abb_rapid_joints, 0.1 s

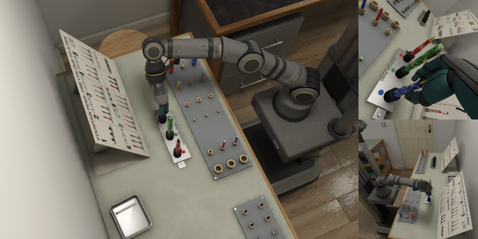R joints 30 52 24 35 18 97 -91, 561 -95 963, 0 0 -100, 21 98 0, 21, tips 13 23 104, 18 56 106, 3 56 105. Torso joints 432. Base. Camera 776 476 2148, -19 -39 -90, -92 38 3
MoveAbsJ [30.2,52.1,23.8,34.6,18.5,97.3,-90.9], vmax, fine, tool0;
g_MoveTo 21.0;
Set_thumb [13.2,22.8,104.4];
Set_index [17.9,56.4,105.7];
Set_middle [3.1,56.5,105.1];
Set_torso [432.1];
Set_base [0.0,0.0,0.0];

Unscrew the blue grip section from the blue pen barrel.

MoveAbsJ [33.9,42.9,23.2,50.5,21.2,84.8,-85.0], vmax, fine, tool0;
g_MoveTo 21.6;
Set_thumb [13.3,22.2,104.4];
Set_index [17.8,57.1,105.7];
Set_middle [3.1,56.6,105.0];
